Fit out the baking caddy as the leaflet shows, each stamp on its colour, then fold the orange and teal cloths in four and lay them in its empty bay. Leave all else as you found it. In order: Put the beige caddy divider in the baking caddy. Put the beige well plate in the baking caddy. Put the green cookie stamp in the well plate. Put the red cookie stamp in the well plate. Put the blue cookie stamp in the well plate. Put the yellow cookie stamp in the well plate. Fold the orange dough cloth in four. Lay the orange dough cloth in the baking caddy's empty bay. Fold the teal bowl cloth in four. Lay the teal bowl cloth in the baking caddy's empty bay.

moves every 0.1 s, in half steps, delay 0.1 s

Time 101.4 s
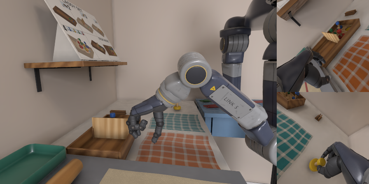C510 R557557508500600500402500521012t515527624i515565625m506543572r490540564l478539558e617552456 L501551361491599506586510450041t515481624i523425625m506425625r490460566l478461560e584552348

R435458434m500500497r500500497l501501498
R431460431m500500497l501500498
R429466430m500500497r500500497l500500498
R428476428
R427484426m500500497r500501497l500500498e465486552
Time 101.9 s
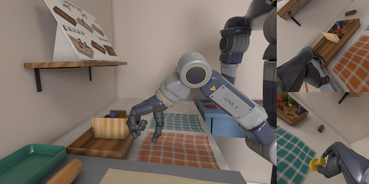C510 R538547489501600500402501521012t515527624i515564625m506544567r490540560l479540554e612550469 L501551361491599506586510451041t515481624i523425625m506425625r490460566l478461560e584552348

R427492426e457482549
R425496427m500500497l500501498
R424498425
R424498425m500501498r499501499
R426500425
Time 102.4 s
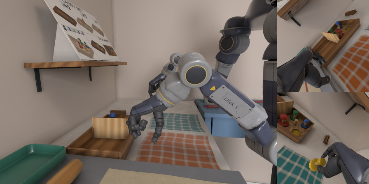C510 R516545469501600500402501521012t515527624i515564625m506544564r490541557l478541552e596544481 L501551361491599506586510451041t515481624i523425625m506425625r490460566l478461560e585552348

R426498425m500501499r500501499l500501499
R426498425
R425498427e421464493
R426498429r499501499e425462487
R432498433e431464477
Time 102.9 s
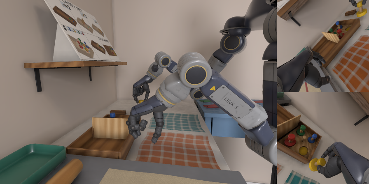C510 R495545448501600501402501521012t515527624i515564625m506545562r490542556l478542551e574534479 L501551361491599506586510451041t515481624i523425625m506425625r490460566l478461560e585552348

R448498447
R466498465
R484498485
hold
hold
